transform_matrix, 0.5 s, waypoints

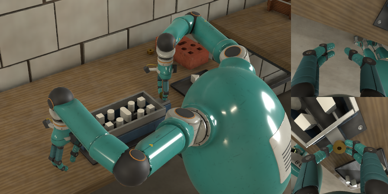R 317 -126 946, 0 0 -100, 59 -81 0, 28, tips 0 -24 146, 12 21 147, -12 22 147. L 347 459 1029, -1 0 -100, -15 -99 0, 24, tips 0 21 146, 12 -20 146, -12 -20 147. Base. Camera -391 1312 2059, 39 -72 -58, -87 -49 2
right matrix: 0.811 0.585 -0.002 0.317 0.585 -0.811 0.002 -0.126 -0.001 -0.003 -1.000 0.946; gripper: 0.028; thumb: 0.000 -0.024 0.146; index: 0.012 0.021 0.147; middle: -0.012 0.022 0.147
left matrix: 0.988 -0.154 -0.007 0.347 -0.154 -0.988 -0.002 0.459 -0.007 0.003 -1.000 1.029; gripper: 0.024; thumb: 0.000 0.021 0.146; index: 0.012 -0.020 0.146; middle: -0.012 -0.020 0.147
base: 0.000 0.000 0.000

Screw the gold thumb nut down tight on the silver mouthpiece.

right gripper: 0.010; thumb: 0.000 -0.014 0.143; index: 0.012 0.013 0.144; middle: -0.012 0.014 0.144
left thumb: 0.000 0.021 0.145; index: 0.012 -0.021 0.146; middle: -0.012 -0.021 0.146
